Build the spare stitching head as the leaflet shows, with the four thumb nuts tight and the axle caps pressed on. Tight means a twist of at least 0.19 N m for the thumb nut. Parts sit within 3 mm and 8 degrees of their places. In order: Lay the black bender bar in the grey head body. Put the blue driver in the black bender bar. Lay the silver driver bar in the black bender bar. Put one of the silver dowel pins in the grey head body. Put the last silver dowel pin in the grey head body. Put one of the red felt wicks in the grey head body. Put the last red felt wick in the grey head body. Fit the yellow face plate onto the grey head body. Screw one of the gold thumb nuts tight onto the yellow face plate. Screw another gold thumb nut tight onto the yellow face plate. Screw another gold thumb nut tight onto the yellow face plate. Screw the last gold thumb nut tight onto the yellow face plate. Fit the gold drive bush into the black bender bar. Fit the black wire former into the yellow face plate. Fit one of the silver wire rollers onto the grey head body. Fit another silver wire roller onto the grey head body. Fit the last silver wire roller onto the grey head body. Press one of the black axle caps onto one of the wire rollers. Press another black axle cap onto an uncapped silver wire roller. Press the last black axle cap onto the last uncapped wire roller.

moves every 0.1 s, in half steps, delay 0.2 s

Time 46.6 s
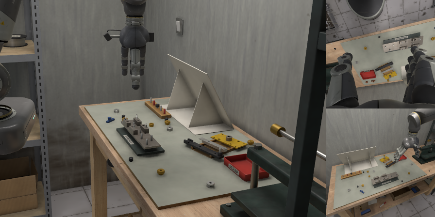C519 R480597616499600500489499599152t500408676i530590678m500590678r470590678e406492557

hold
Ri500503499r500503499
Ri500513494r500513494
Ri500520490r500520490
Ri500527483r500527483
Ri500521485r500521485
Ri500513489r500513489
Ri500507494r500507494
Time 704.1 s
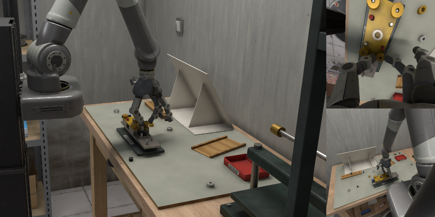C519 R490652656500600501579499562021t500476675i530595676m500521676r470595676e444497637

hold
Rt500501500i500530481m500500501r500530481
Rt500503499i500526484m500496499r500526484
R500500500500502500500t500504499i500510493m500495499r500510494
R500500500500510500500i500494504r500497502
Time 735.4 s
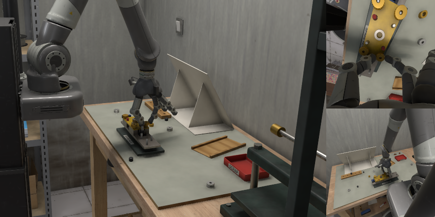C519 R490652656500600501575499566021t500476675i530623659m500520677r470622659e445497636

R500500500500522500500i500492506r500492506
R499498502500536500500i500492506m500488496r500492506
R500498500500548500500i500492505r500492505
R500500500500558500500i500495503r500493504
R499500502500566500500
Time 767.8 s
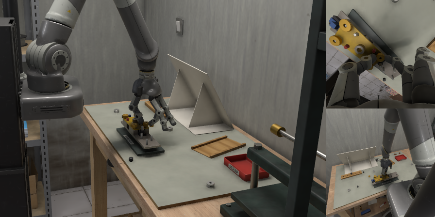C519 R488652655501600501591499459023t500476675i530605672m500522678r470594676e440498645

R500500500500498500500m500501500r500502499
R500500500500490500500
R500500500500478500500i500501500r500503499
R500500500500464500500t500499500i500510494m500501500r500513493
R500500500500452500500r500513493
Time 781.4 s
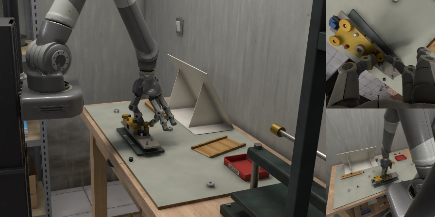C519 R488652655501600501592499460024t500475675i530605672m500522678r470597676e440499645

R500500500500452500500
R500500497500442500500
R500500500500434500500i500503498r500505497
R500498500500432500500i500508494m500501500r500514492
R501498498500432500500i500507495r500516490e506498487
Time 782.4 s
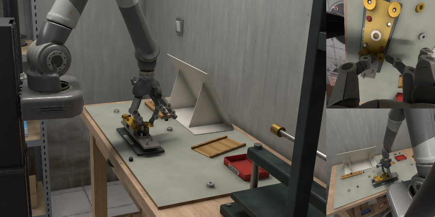C519 R490652656500600501579499561026t500474675i530614666m500524678r470617663e445498637

R500500500500496500500
Ri500505496m500501500r500503497
hold
Rt500503500m500497500
Rt500504500i500504496m500496500r500501499
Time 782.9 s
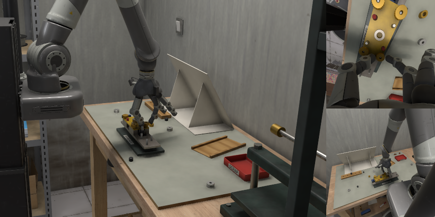C519 R490652656500600502576499566027t500474675i530620661m500524678r470623658e445498637

Rm500496500
Rt500501500i500502498m500498499r500500501
Rt500503498i500500499m500493497r500495504
Rt500507497i500497503m500488495r500493506
R500500500500502500500t500508497i500494505m500488496r500490508
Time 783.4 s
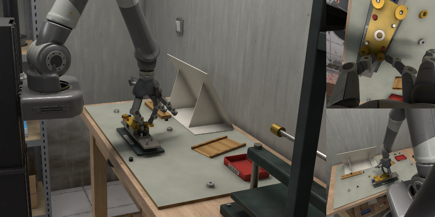C519 R490652656500600501576499565022t500476675i530620661m500521677r470624658e445498637

R500498500500510500500t500508498i500493505m500488496r500494505
R500498500500522500500i500493505r500496503
R500500500500536500500i500495504r500498501
R500500500500548500500t500508497i500494504m500488496r500498502
R500498500500558500500i500496502r500498501
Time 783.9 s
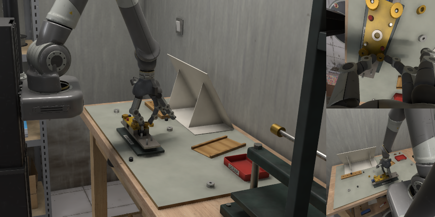C519 R490652656500600501586499551019t500477675i530611668m500520677r470610669e444498638

R500498500500566500500i500499501r500497502
R500500500500570500500r500499501
R500500500500568500500
R500500500500560500500
R500500500500552500500
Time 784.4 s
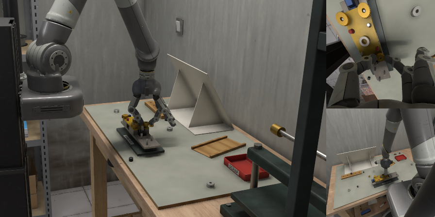C519 R489652655501600501600499491019t500477675i530606672m500520677r470607671e441498643

R500498500500540500500
R500498500500526500500
R500500500500514500500
hold
hold
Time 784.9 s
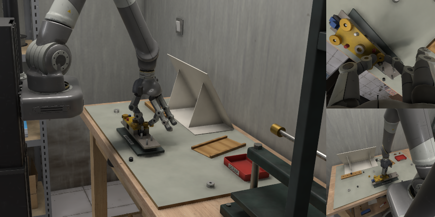C519 R488652655501600501591500459019t500477675i530606672m500520677r470608670e440499645

Rt500506498i500501499m500491497
Rt500502499i500501500m500497499
R500500500501498498500t500499500i500501500m500501500
R500500500501490498500t500498500m500501500
R500500500500478500500t500499500
R500500500500464500500
R500500500500452500500
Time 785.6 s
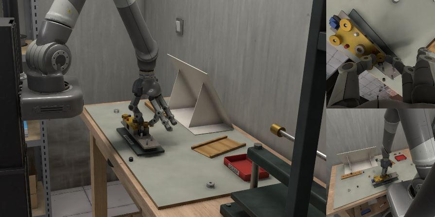C519 R488652655501600501593499464023t500476675i530606672m500522677r470608670e440498644

R500500497500440500500
R501500498500434500500
R500500500500432500500
R500500500500432500500
R500500500500438500500
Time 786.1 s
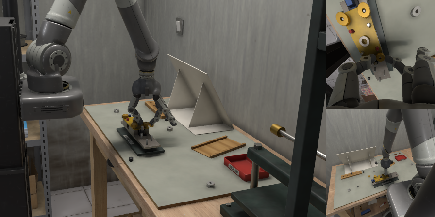C519 R489652655501600502599499511023t500475675i530605672m500522677r470608670e443498641

R500498500500448500500
R500498500500462500500
R500500500500474500500
R500500500500486500500
hold
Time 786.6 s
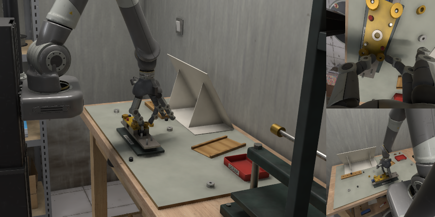C519 R490652656500600502578499563023t500475675i530605672m500522677r470608670e445497636

hold
Rt500502501i500517487m500501501r500517487
Rt500501500i500519485m500497499r500516487
Rt500504499i500513490m500492498r500509492
Rt500507497i500502499m500486495r500496503
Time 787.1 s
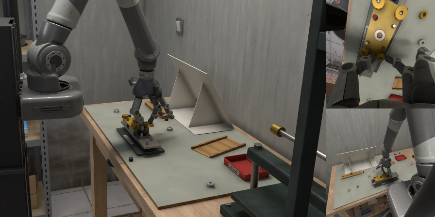C519 R490652656500600502575499566023t500476675i530612667m500522678r470616664e445497636

R500500500500502500500t500507497i500495504r500492506
R500500500500510500500t500508498i500492506m500487496r500492506
R500500500500522500500t500508498i500493505r500492505
R500500500500536500500i500495504r500492505
R500500500500548500500i500495503r500492505
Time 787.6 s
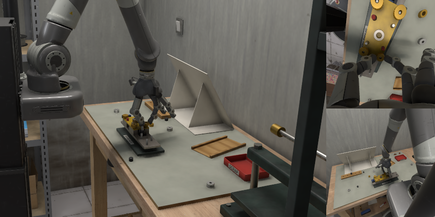C519 R490652656500600502579499561019t500477675i530613667m500519677r470613666e445497637

R500502500500560500500i500495503r500492505
R500502500500566500500r500492505
R500500500500568500500i500495503r500491504
R500500500500568500500
R500500500500562500500i500496502r500495502e486504524
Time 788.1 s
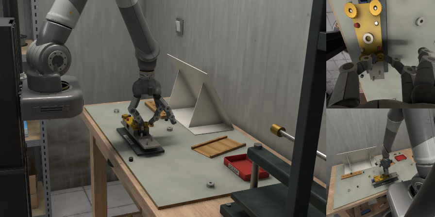C519 R489652655501600501599499512019t500477675i530606671m500519677r470601673e442498641

R500500500500552500500
R500502500500540500500
R500502500500528500500i500497501
hold
R500500500500502500500i500497501
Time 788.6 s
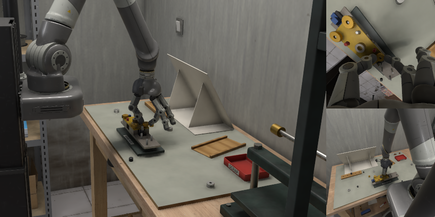C519 R488652655501600501592500461019t500477675i530601674m500519677r470595676e440499645

Ri500496502
hold
Rt500506498i500498501m500490497
Rt500502499i500501499m500497499
Rt500499500i500502499m500501500
Rt500498500m500502500
Rt500498500
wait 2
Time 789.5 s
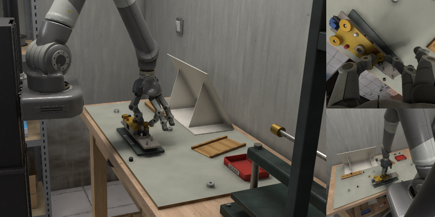C519 R488652655501600501591500459023t500475675i530597675m500521678r470595676e440499645

R500500500500490500500
R500500500500478500500t500501500
R500500500500464500500
R500500500500452500500
R500500500500442500500
R500500500500434500500
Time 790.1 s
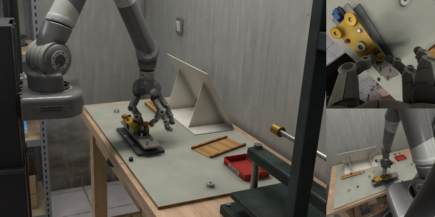C519 R489652655501600501599500484023t500475675i530597675m500522678r470595676e441498643

R500500500500430500500
R500500500500432500500
R500500500500440500500
R500500500500448500500
R500500500500460500500
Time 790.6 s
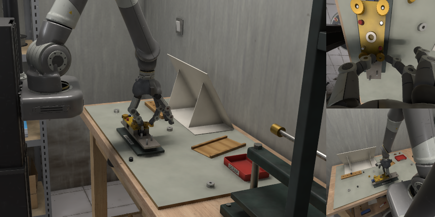C519 R490652656500600501588499547023t500475675i530597675m500522678r470595676e444498638

R500500500500474500500
R500498500500488500500
hold
R498500499500500500500
hold
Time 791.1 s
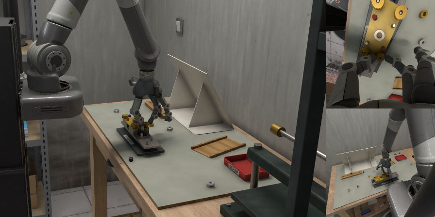C519 R490652657500600501576499565023t500475675i530597675m500522678r470595676e445498637

Rt500503500i500527482r500530481
Rt500501500m500496499r500529482
Rt500504499i500515490m500491497r500517489
Rt500507497i500495503m500486495r500495504
R500500500500502500500t500508497i500492506r500492506
R500500500500510500500i500492506m500487496r500492506
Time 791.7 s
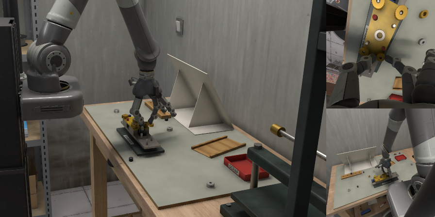C519 R490652656500600501576499565021t500476675i530620661m500521677r470620661e445498637

R500500500500522500500i500492505r500492505
R500500500500536500500i500492505r500492505
R498500499500548500500t500508498i500492505r500492505
R498500499500558500500i500492505r500492505
R500500500500566500500i500492505r500493504
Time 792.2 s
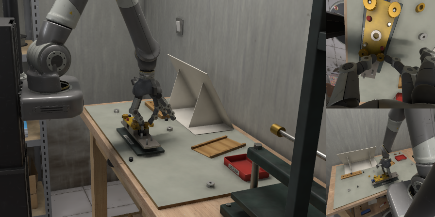C519 R490652656500600501588499547019t500477675i530607670m500519677r470607670e444498639

R500500500500568500500
R500500500500566500500
R500500500500560500500i500499500r500498501
R500500500501552498500
R500500500501540498500
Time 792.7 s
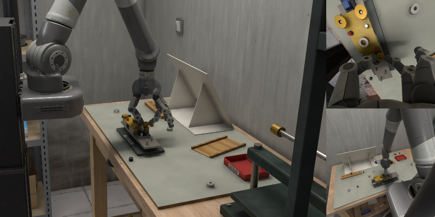C519 R489652655501600501599500486019t500477675i530598676m500520677r470599675e441498643

R500500500500526500500i500498501r500498500
R500500500500512500500t500508497i500497501m500486495
R500500500500504500500r500498501
hold
hold
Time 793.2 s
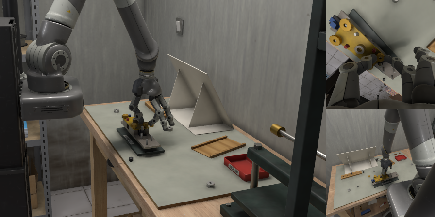C519 R488652655501600501591499459019t500477675i530596676m500520677r470596676e440498645

Rt500504499m500493498r500499500
Rt500499500m500499500r500501499
Rt500498500m500501500r500501499
Rt500498500m500502500
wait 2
R500500500500494500500
R500500500500484500500t500501500
R500500500500470500500
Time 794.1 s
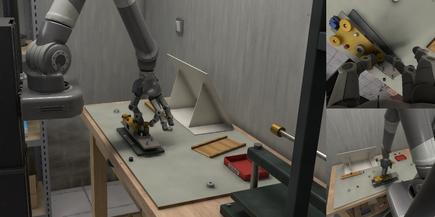C519 R488652655501600501591499459024t500475675i530594676m500522678r470596676e440498645

R500500500500458500500
R501500498500448500500
R500500500500438500500
R500500500500432500500
R500500500500432500500
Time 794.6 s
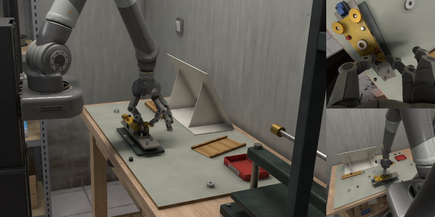C519 R489652655501600501600499497023t500476675i530595676m500522678r470596676e442498641

R500500500500436500500
R501500498500442500500
R501500498500454500500
R500500500500468500500
R499500502500480500500
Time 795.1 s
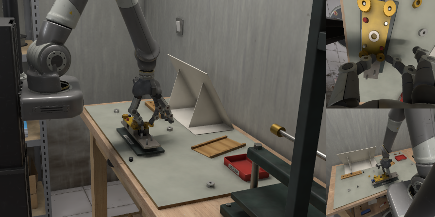C519 R490652656500600501583499556023t500476675i530595676m500522678r470596676e445498637

hold
hold
Rt500499500i500530481m500497500r500529481
Rt500502499i500529482m500495498r500527483
Rt500506498i500515490m500489496r500514491
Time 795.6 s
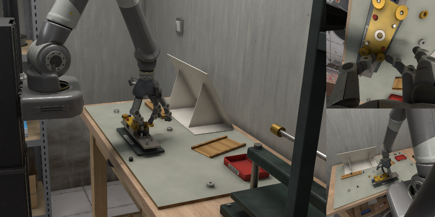C519 R490652656500600501575499566023t500476675i530596676m500522678r470597675e445498636

Rt500509497i500497502m500486495r500493505
R500498500500502500500i500492506r500492506
R500498500500510500500i500492506r500492505
R500498500500522500500t500508498i500492505r500492505
R500498500500536500500i500492505r500492505e490500515
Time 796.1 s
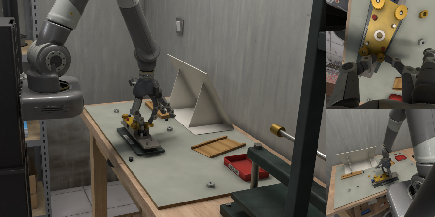C519 R490652657500600501577499564019t500477675i530614666m500520677r470613666e445498636

R500500500500548500500i500492505r500492505
R500500500500558500500i500492505m500487496r500492505
R500500500500566500500r500492504
R498500499500570500500
R498498499500568500500
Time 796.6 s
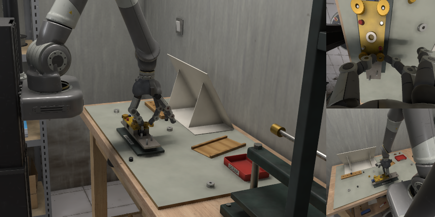C519 R490652656500600501597499525019t500477675i530602674m500519677r470600674e443498641

R500500500500562500500t500508497m500487495r500498501
R500500500500552500500
R500500500500540500500
R500500500500526500500
R500498500500514500500
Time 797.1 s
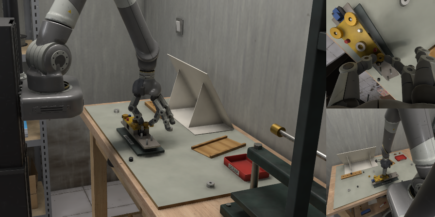C519 R488652655501600501594500467019t500477675i530600675m500520678r470595676e440499645

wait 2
Rt500506498m500490496
Rt500502499m500497499
Rt500499500m500501500
Rt500498500m500502500
Rt500498500
hold
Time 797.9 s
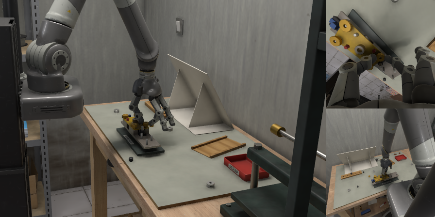C519 R488652655501600501591500458023t500475675i530600675m500522678r470595676e440499645

R500500500500498500500
R500500500500490500500t500501500
R500500500501478498500t500501500
R500500500501464498500
R500500497500452500500
R501500498500440500500
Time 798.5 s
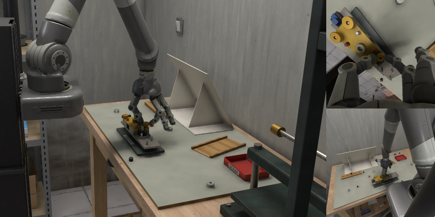C519 R488652655501600501597499474023t500475675i530600675m500522678r470595676e441498644

R500500500500434500500
R500500500500432500500
R500500500500432500500
R500500500498438499500
R500500500498448499500
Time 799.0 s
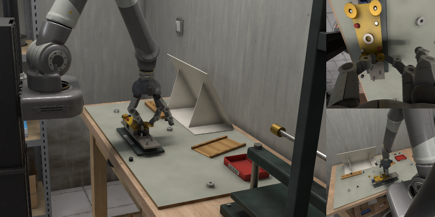C519 R490652656500600502593499537023t500475675i530600675m500522678r470595676e444498639

R500500500500462500500
R501500498500474500500
R501500498500486500500
hold
hold
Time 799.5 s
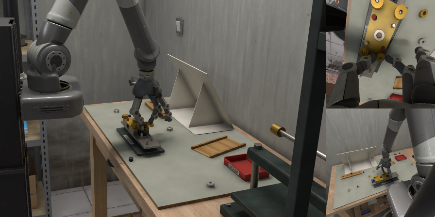C519 R490652656500600501576499565023t500475675i530600675m500522678r470595676e445497636

Rt500499500i500525482m500497500r500530481
Rt500502500i500524483m500495499r500528482
Rt500506499i500512492m500490497r500515490
Rt500509498i500493505m500486495r500494504
R500500500500502500500i500492506m500487495r500492506
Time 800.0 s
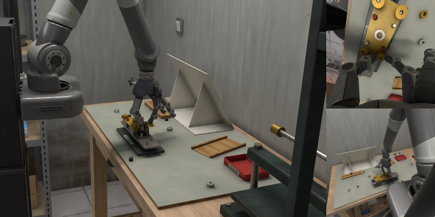C519 R490652656500600501575499566021t500476675i530621660m500520678r470620661e445497636

R500500500500510500500t500509497i500492506m500486495r500492505
R500500500500522500500i500492505r500492505
R500500500500536500500i500492505r500492505
R500500500502548501500i500493504r500492505
R500500500502558501500i500493504r500492505
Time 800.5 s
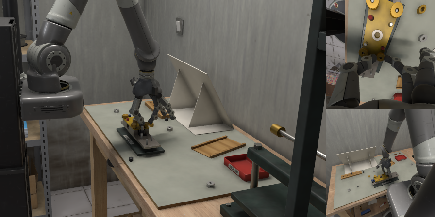C519 R490652656500600501586499552019t500477675i530607671m500520677r470607670e444498638

R499500502500566500500i500494503r500491504
R499500502500568500500
R500500500500568500500i500496502r500496502
R500500500500562500500i500496502e484502523
R500500500500552500500
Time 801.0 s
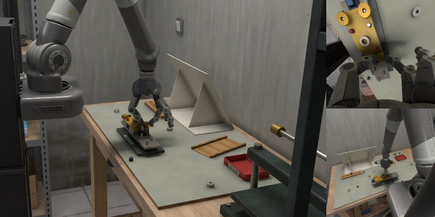C519 R489652655501600501600500491019t500477675i530599675m500519677r470596676e442498642

R500500500500540500500
R500500500500526500500
R500500500500512500500
Rt500507498i500498500m500489497r500499500
Rt500504499m500494498
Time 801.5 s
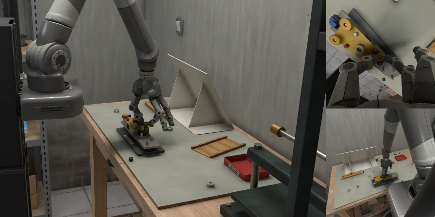C519 R488652655501600501591500459019t500477675i530596676m500519677r470595676e440499645

Rt500503499i500502499m500495498r500503499
Rt500503499m500496499
Rt500501500i500501500m500498500r500501500
Rt500499500i500498501m500501500r500497501
Rt500498500m500502500
Rt500498500
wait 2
R500500500500490500500i500511494m500502500r500512494
R500500500500478500500i500517491r500517491
R500498500500464500500i500517490r500517490
